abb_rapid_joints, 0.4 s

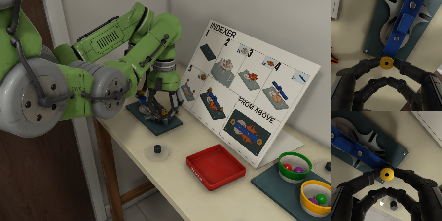R joints -30 2 48 48 133 129 -144, 471 27 60, -6 -4 -100, 60 -80 0, 20, tips 19 -17 146, 18 19 147, -18 6 143, -18 -6 142. L joints -4 3 21 86 111 149 142, 477 203 61, -5 13 -99, -93 -37 0, 19, tips 19 17 147, 18 -18 147, -18 -4 142, -18 7 143. Torso joints 821. Base. Camera 66 -574 569, 47 68 -56, 82 -57 -1
T_ROB_R: MoveAbsJ [-30.1,2.3,48.5,48.1,133.1,129.4,-143.6], vmax, fine, tool0;
T_ROB_R: g_MoveTo 19.5;
T_ROB_R: Set_thumb [19.2,-16.8,146.5];
T_ROB_R: Set_index [18.4,18.8,146.8];
T_ROB_R: Set_middle [-18.4,5.9,142.5];
T_ROB_R: Set_ring [-18.4,-6.0,142.4];
T_ROB_L: MoveAbsJ [-4.1,2.5,21.3,86.4,111.1,148.9,141.7], vmax, fine, tool0;
T_ROB_L: g_MoveTo 19.5;
T_ROB_L: Set_thumb [18.5,17.1,146.6];
T_ROB_L: Set_index [18.4,-18.4,146.8];
T_ROB_L: Set_middle [-18.4,-4.0,142.4];
T_ROB_L: Set_ring [-18.4,7.4,142.7];
Set_torso [821.2];
Set_base [0.0,0.0,0.0];

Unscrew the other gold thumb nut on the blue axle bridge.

T_ROB_R: MoveAbsJ [-30.3,1.2,51.6,44.9,133.0,126.4,-166.8], vmax, fine, tool0;
T_ROB_R: g_MoveTo 4.8;
T_ROB_R: Set_thumb [18.8,-2.7,140.8];
T_ROB_R: Set_index [18.4,-0.8,139.5];
T_ROB_R: Set_middle [-18.4,-1.7,139.2];
T_ROB_R: Set_ring [-18.4,1.2,139.2];
T_ROB_L: MoveAbsJ [-3.3,5.1,19.2,85.8,107.1,156.0,160.4], vmax, fine, tool0;
T_ROB_L: g_MoveTo 4.5;
T_ROB_L: Set_thumb [18.5,3.6,141.1];
T_ROB_L: Set_index [19.4,0.6,139.3];
T_ROB_L: Set_middle [-18.4,2.4,139.4];
T_ROB_L: Set_ring [-18.4,-0.1,139.1];
Set_base [-0.1,0.0,0.0];
